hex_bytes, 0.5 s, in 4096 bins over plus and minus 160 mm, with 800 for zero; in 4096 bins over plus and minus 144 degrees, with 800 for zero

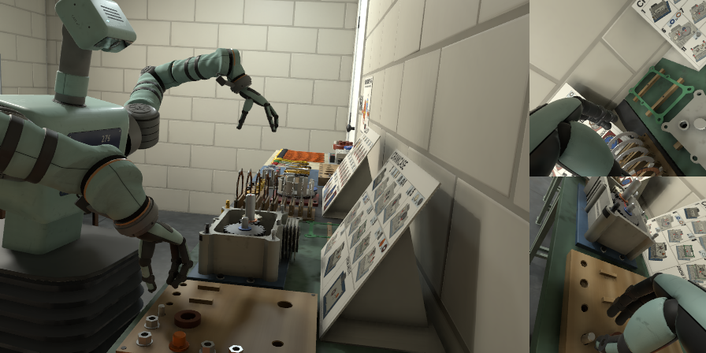R -143 307 701, 0 100 0, 73 0 69, 22, tips 13 22 105, 18 57 105, 4 57 105. L -17 109 1352, 0 100 0, -99 0 12, 81, tips 13 10 103, 18 -89 104, 3 -90 105. Camera 1241, 1 18 98, 100 -6 0

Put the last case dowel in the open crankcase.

8157E49A3801801807B82800800800800800800800800800800800800800800800000800800800800800800800800800
